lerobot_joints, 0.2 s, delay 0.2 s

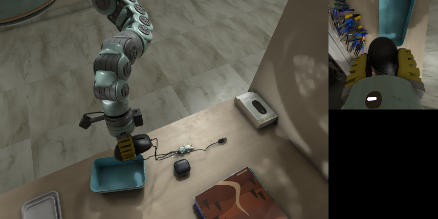R joints 126 6 -27 25 -48 -31 -125, 131 -395 204, -10 -33 -94, 9 94 -33, 56. Torso joints 664. Camera 145 -676 747, 20 53 -83, 91 -41 -4
{"j1.pos": 125.7, "j2.pos": 5.7, "j3.pos": -27.2, "j4.pos": 24.6, "j5.pos": -48.3, "j6.pos": -31.2, "j7.pos": -125.2, "grip.pos": 64, "t1.pos": 663.6}

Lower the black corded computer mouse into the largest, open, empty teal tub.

{"j1.pos": 134.1, "j2.pos": 6.7, "j3.pos": -16.3, "j4.pos": 19.5, "j5.pos": -23.2, "j6.pos": -26.4, "j7.pos": -112.4, "grip.pos": 54, "t1.pos": 663.3}
